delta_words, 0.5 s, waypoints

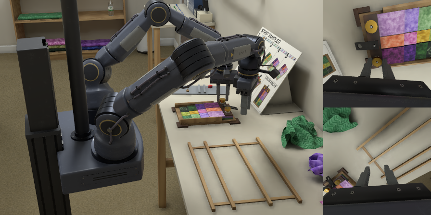R 280 613 1263, 0 100 0, -41 0 -91, 37. L 250 720 1589, 0 100 0, -99 0 12, 25. Base. Camera 1629, -1 43 90, 100 1 0

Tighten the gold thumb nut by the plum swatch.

R right 0 L right 0 cw 61 close 6
